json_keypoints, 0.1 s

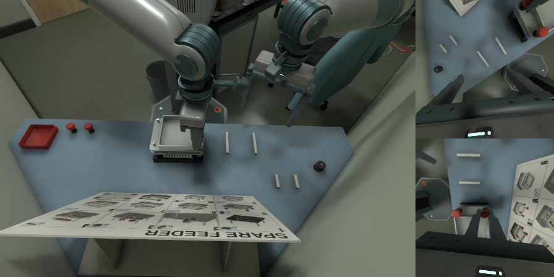R 610 101 113, 0 0 -100, 99 -13 0, 23. L 521 296 128, 0 0 -100, -46 -89 0, 128. Base. Camera 921 121 578, -56 1 -83, -1 100 2
{"right": {"points": [610.4, 101.4, 232.5, 588.4, 104.4, 112.6, 631.5, 98.6, 112.4]}, "left": {"points": [521.3, 296.0, 248.0, 486.8, 230.0, 128.3, 555.0, 361.4, 127.7]}, "base": [0.0, 0.0, 0.000]}

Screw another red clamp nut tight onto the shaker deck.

{"right": {"points": [610.8, 101.9, 233.6, 583.6, 103.6, 113.7, 636.9, 100.0, 113.5]}, "left": {"points": [521.1, 296.2, 248.0, 486.6, 230.2, 128.3, 554.8, 361.5, 127.7]}, "base": [0.1, 0.1, 0.000]}
